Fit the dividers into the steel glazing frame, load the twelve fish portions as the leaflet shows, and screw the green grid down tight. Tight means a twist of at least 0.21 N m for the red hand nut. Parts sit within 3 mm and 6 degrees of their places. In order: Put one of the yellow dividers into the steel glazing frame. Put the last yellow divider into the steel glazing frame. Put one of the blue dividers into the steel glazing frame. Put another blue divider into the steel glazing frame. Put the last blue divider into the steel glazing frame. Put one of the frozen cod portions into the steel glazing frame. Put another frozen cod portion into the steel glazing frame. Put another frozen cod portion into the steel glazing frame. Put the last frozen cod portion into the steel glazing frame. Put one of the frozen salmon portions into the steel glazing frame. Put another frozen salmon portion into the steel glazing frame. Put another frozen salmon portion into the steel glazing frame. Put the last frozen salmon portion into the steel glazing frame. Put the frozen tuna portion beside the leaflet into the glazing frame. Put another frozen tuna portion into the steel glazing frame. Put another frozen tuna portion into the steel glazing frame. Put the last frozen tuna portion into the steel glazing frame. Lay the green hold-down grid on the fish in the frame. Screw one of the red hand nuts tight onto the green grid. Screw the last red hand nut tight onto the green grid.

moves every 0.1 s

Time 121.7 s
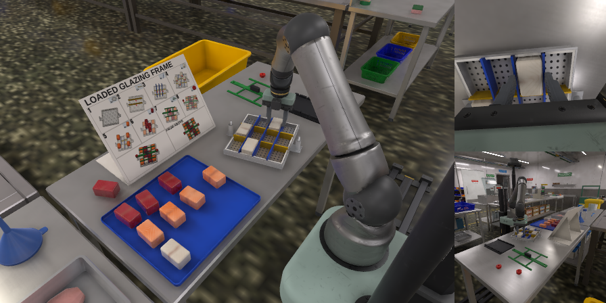C541 R544681501500600500593500463049e544569428

R498484499
R497479496
R492479486
R486482475500498500500
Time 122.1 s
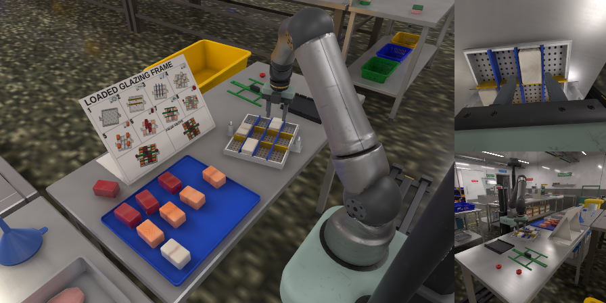C541 R542673499500600501593500463049e544565423

R481486465500496500500
R478490460500495500500
R476496459500492500500
R476500460500489500503
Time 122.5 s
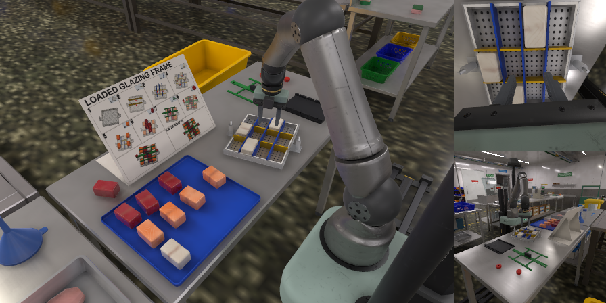C541 R533669482500600501596501471049e544556410

R476501459499487500500
R475501457499486500500
R475501456500486500500
R474501456500486500500
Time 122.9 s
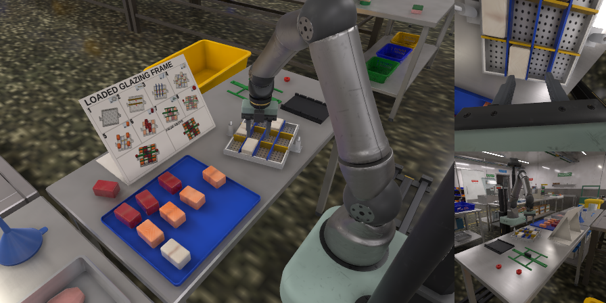C541 R522669463499600501600501492052e546550398

R475501457500486500500
R476501457499486500500
R474499455499485500500
R473498456500485500500
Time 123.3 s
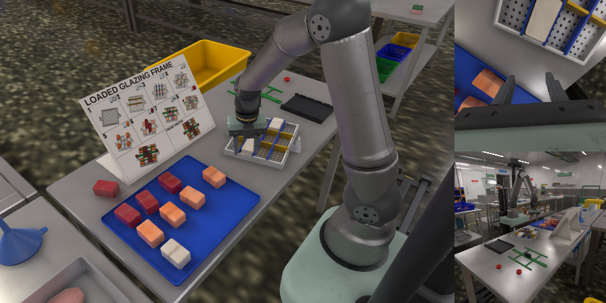C541 R511669443499600501599501514052e547547389

R474499456500486500500
R475501457499486500500
R476502458499486500500
R477501458500486500503
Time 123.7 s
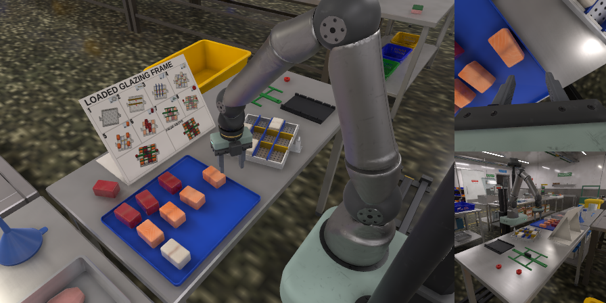C541 R500669424500600500594500535052e548545382

R476500457500486500500
R475499457500485500500
R475499458500485500500
R476500457499486500500
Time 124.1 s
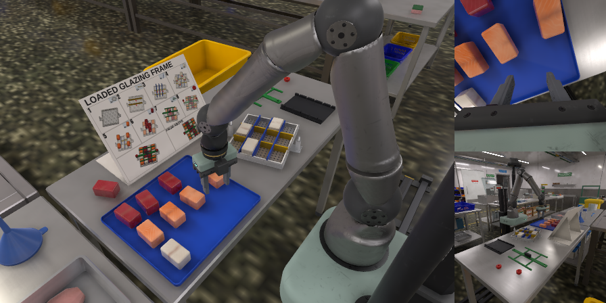C541 R490669404500600501583500556055e546545377

R475500456499486500500e491503486
R474499456500486500500
R475499456500487500500
R475500458499489501500
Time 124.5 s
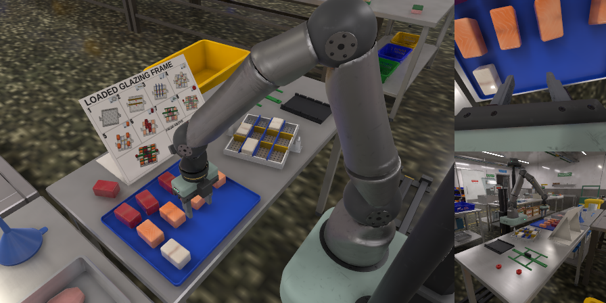C541 R479669385500600501570500572055e542547371

R475503459499492501500
R475507461500494500500
R478512469500496500500
R483516477
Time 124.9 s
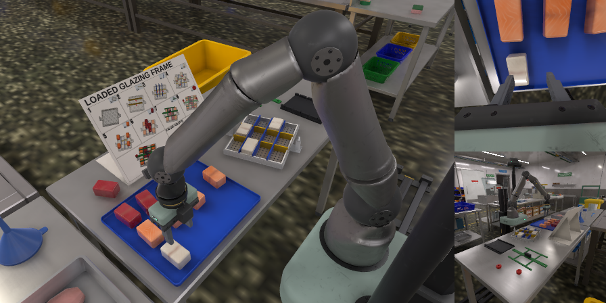C541 R469672368500600500562500578055e534550366

R490518486
R495519493
R498516498
R500512499
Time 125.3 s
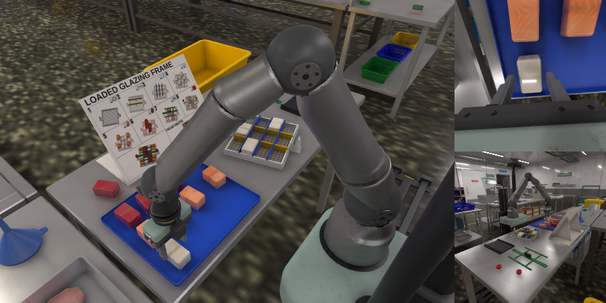C541 R466680364499600500562500578055e527554364

R501508500
R501506500
R501504500
hold
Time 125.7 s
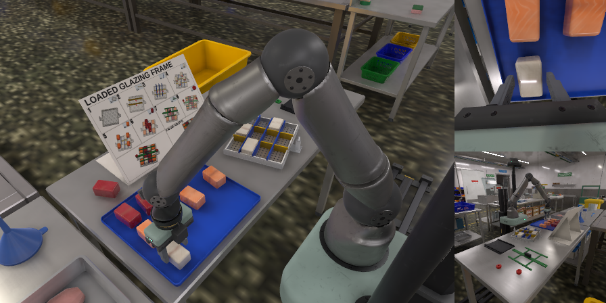C541 R466683364499600500562500578055e525555364

hold
R500500500500500500497
R500500500500500500496
R500500500500500500497
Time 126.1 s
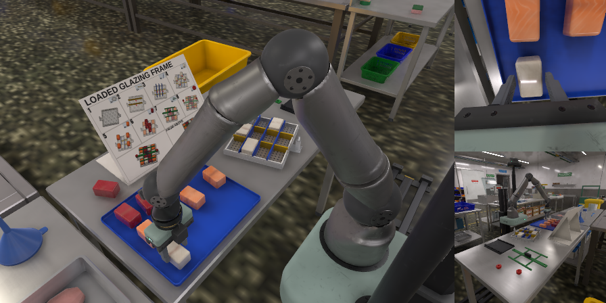C541 R466683364499600500562500578049e525555364

hold
R500500500500500500497
hold
R500500500500500500497
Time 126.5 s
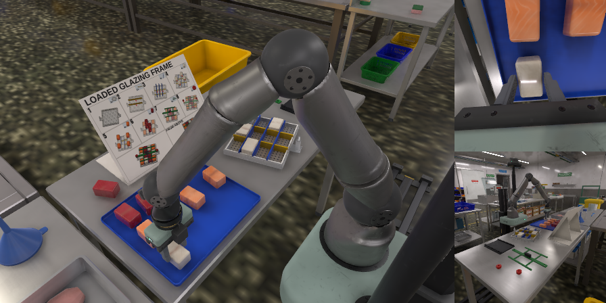C541 R466683364499600500562500578043e525555364

hold
R500500500500500500497
hold
hold
R500500500500500500497
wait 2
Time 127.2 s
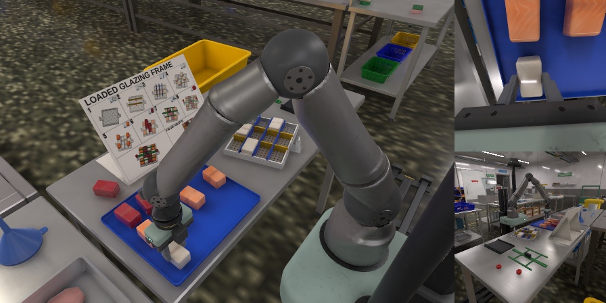C541 R466683364499600500562500578041e525555364

R500497500
R500492499
R500487500
R501482501
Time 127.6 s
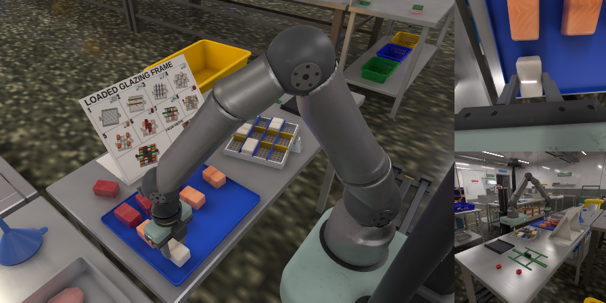C541 R466679364499600500562500578041e528554364

R502476503
R505472507
R513474517500501500500
R523479527500502500500
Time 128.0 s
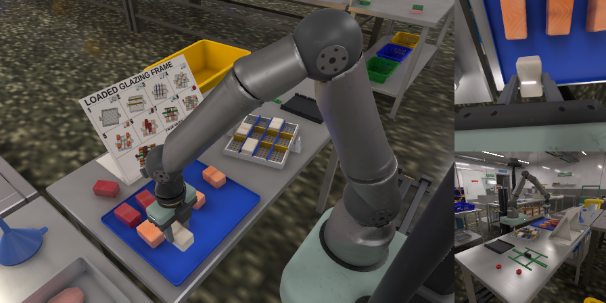C541 R470668369499600500563501578041e537549366

R527486534500505500500
R527491537500508500500
R528495539500511499500
R529497539500514499500
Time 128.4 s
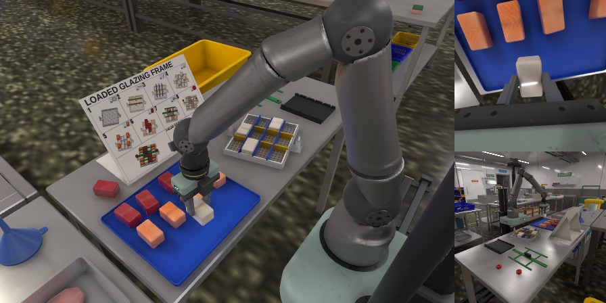C541 R483664386499600500573501568041e547545370

R530499539500516500500
R531501540500516500500
R530501541500516499500
R527500540501517499500
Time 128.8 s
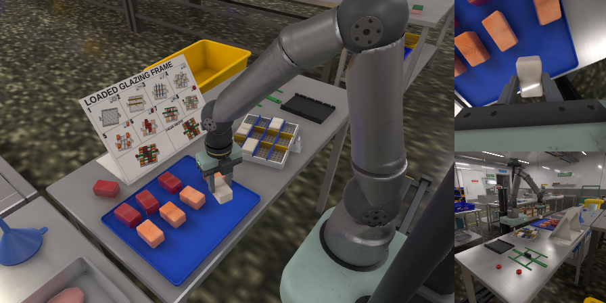C541 R495664404499600500588501548041e554543374

R528499539501517500500
R529499540500516500500
R529500541500516500500
R528501540500516500500
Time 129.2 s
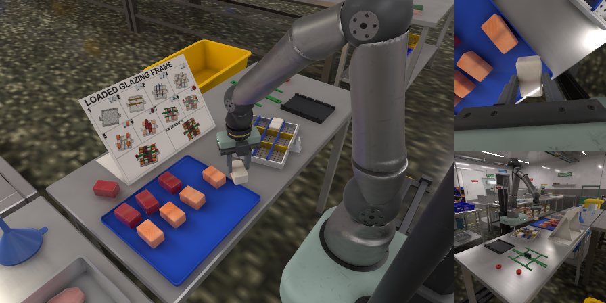C541 R508664422499600500597501524041e557542378

R527500539500516500500
R526500539501517499500
R528501540501517499500
R531500540500516500500
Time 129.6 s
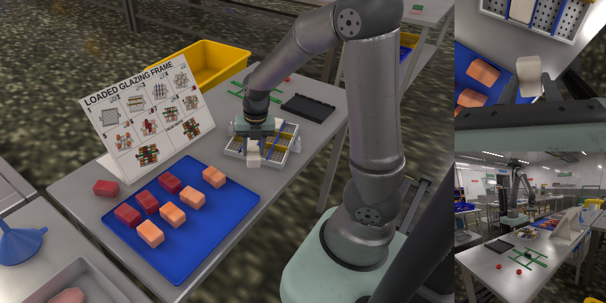C541 R520664440500600500600500499041e556543383

R531499540500516500500
R530499538500516500500e492505515
R530498539501516500500
R530499540501514500500
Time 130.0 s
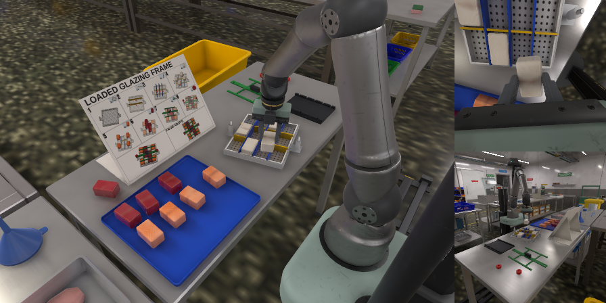C541 R534664457499600501597501474041e553545390

R531501540500511500500
R530503539500509499500
R526507534500506499500
R520511529
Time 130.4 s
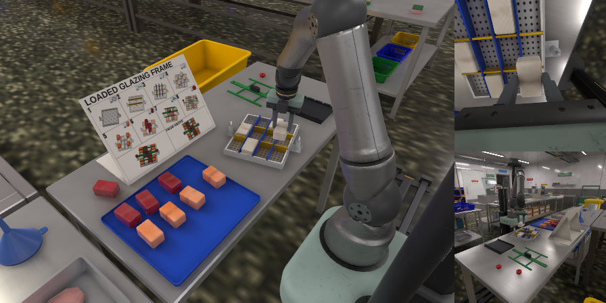C541 R546666474500600500593500463041e550550402

R514515520501501500500
R509516511
R504513505
R501509502
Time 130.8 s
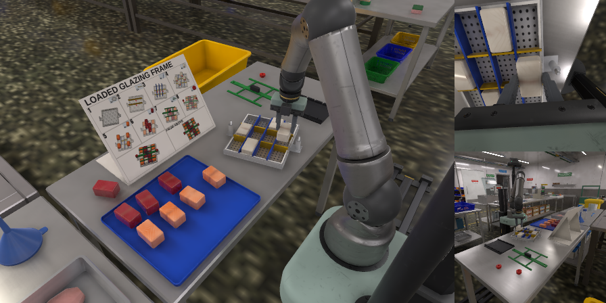C541 R549672479500600501593500463041e548554410

R500507500
R500506500
hold
hold
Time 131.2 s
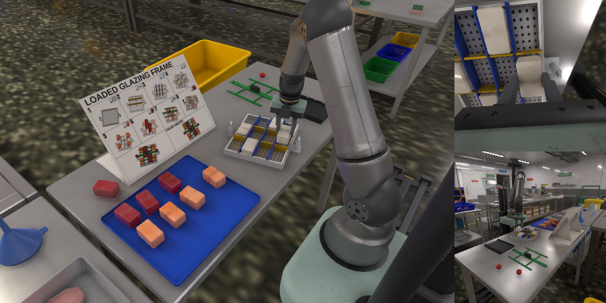C541 R549675479500600501593500463041e548555411

hold
R499501499
R498503499
R499505500
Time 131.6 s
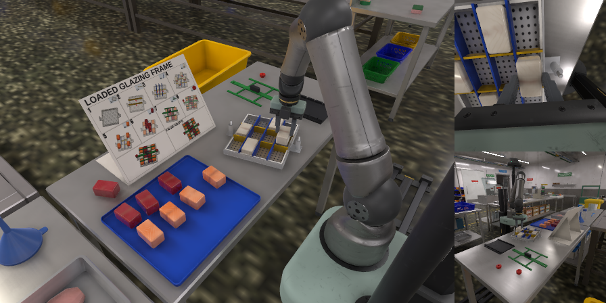C541 R548676478500600501593500463041e547556411

R499507501
R500509501
R500509500
R500508500
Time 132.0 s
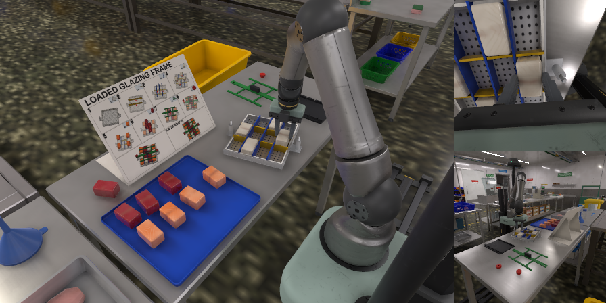C541 R548679479500600501593500463041e546557413

R500508501
R500506501
R500504500
hold
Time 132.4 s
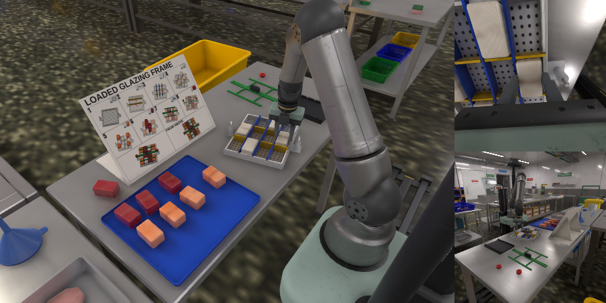C541 R548682479500600501593500463041e546558415

hold
R500500500
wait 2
R500499499
hold
R501500499
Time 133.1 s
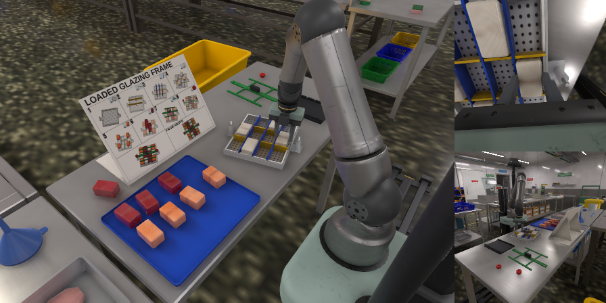C541 R548682479500600501593500463041e546558415

hold
hold
hold
R500500500500500500508
hold
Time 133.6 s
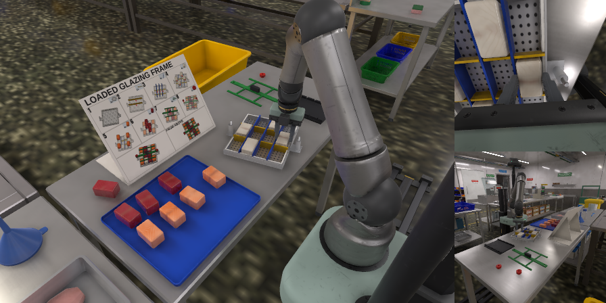C541 R549682478500600501593500463048e546558415

hold
hold
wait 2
R499496500
R499490500
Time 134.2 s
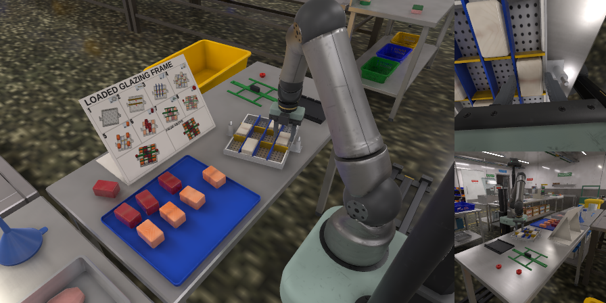C541 R548681479500600501593500463049e546558415

R498483499
R496479496
R486478490500497500500
R476480483500493500503
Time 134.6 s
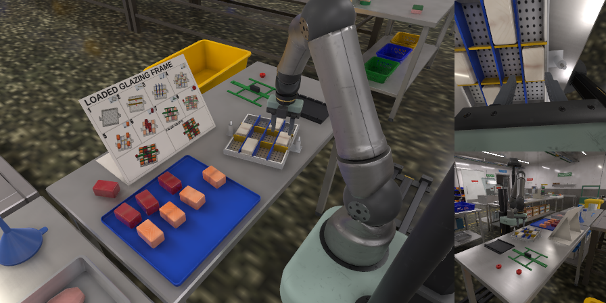C541 R544672475500600501594501466049e548554408

R471487480499489500500
R470493479499485500500
R471498480500483500500
R474500480500482500500
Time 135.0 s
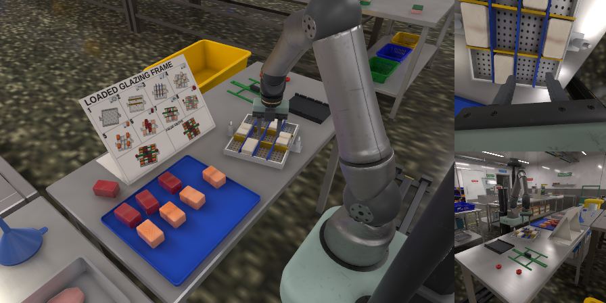C541 R531669466500600501599500488052e547551400

R475501480500482500500
R474500481500482500500
R474500481500482500500
R474501481500482500503
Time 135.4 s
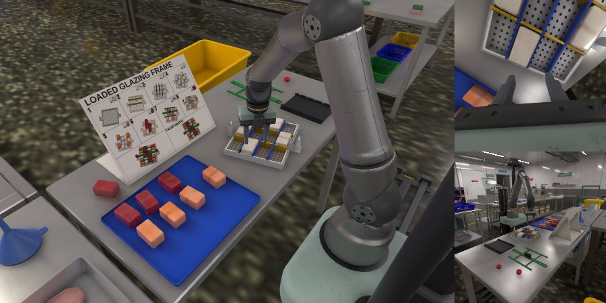C541 R520669457500600501599500517052e547549396

R475501481500482500500
R475500481499482500500
R474500480499482500500
R473500481500482500500
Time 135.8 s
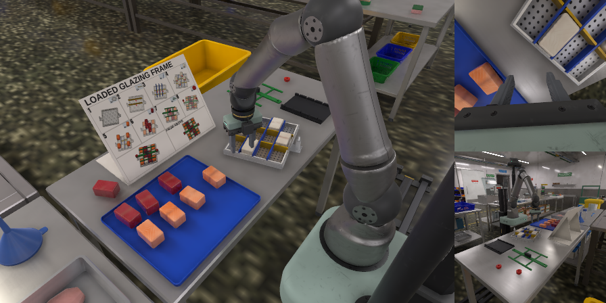C541 R509669448500600500590500543055e545549393

R472499481500482501500
R473500481500482501500
R472503479500483500500
R471506477500485500500
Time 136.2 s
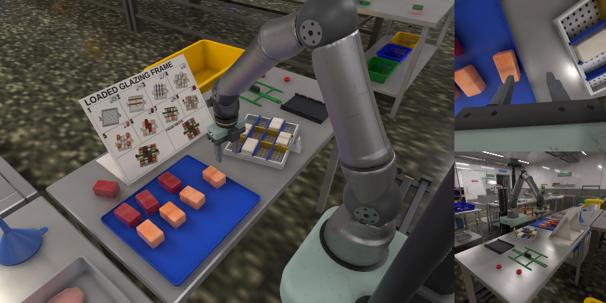C541 R498670440499600500577500563055e542549391

R473511478500489500500
R477515482500494500500
R484518489
R492518495
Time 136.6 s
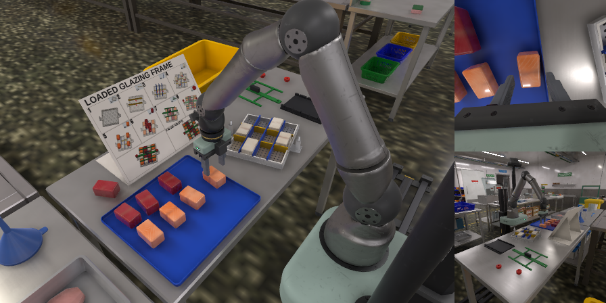C541 R488677432500600500570500571055e536552391

R498515499
R500512501e492505502
R501510501
R500508500
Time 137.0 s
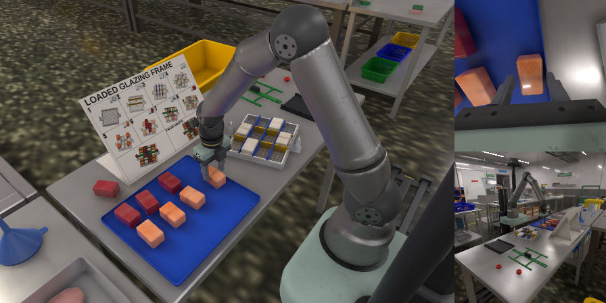C541 R488682432499600500570500571055e532555392

hold
hold
R499500500500499500500
hold
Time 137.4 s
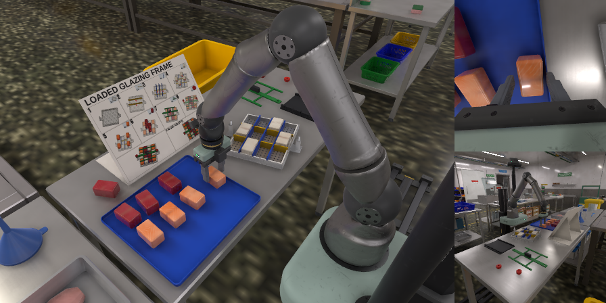C541 R488683432499600500569500572055e531555392

R500500500500500500497
R501500500500500500496
R500500500500500500497
hold
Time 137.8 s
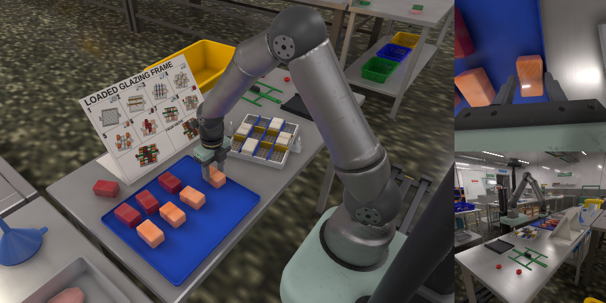C541 R488683432499600500569500572049e531555392

R500500500500500500497
hold
R500500500500500500497
hold
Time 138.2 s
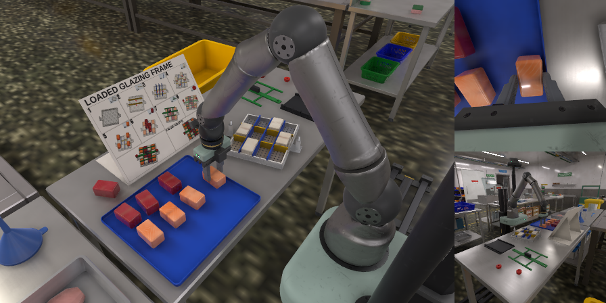C541 R488683433499600500569500572043e531555392

R500500500500500500497
hold
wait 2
R500496500
R500492500
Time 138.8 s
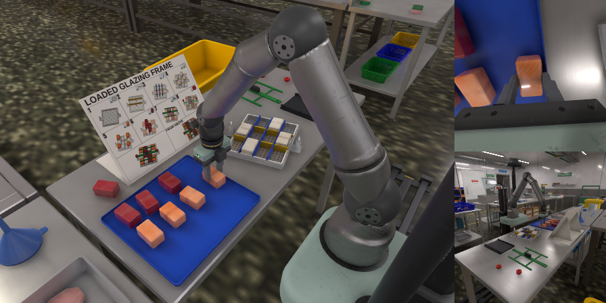C541 R488682433499600500569500572041e532555392

R501487500
R501482501
R501476503
R502473507500501500500
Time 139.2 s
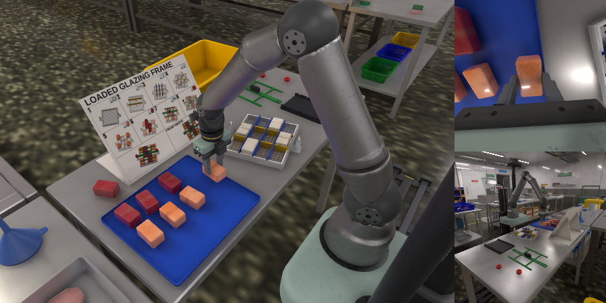C541 R488675433499600500569500572041e536552390

R508473520500503500500
R515476532500506500500
R517484536500511500500
R516491535500515500500
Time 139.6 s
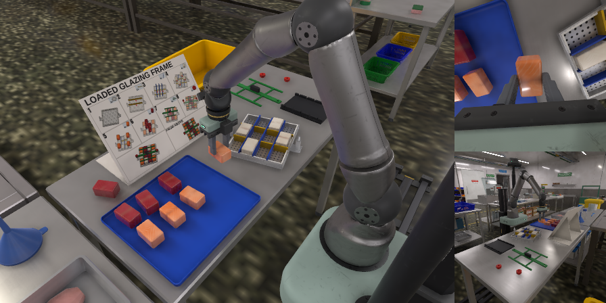C541 R493664445499600501576500565041e541550391

R515497534500517500500
R514500533500518500500
R512500532500518500500
R512499532500518500500
